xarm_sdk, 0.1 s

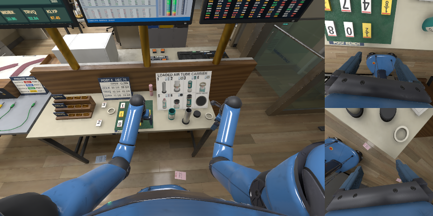R 491 -398 131, 7 0 -100, 70 -71 4, 94. L 538 82 131, 4 -1 -100, -15 -99 1, 94. Base. Camera 104 -6 848, 60 -5 -80, -9 -100 0
right.set_servo_cartesian([491.5, -397.6, 131.5, 177.5, -2.9, 44.6])
right.set_gripper_position(850)
left.set_servo_cartesian([538.2, 81.6, 131.3, 179.5, -2.2, -8.7])
left.set_gripper_position(850)
base.move(0.0, 0.0, 0.0)

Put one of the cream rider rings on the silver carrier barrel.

right.set_servo_cartesian([493.4, -399.0, 130.1, 177.4, -4.3, 44.1])
left.set_servo_cartesian([538.4, 80.6, 131.0, 179.0, -2.2, -6.7])
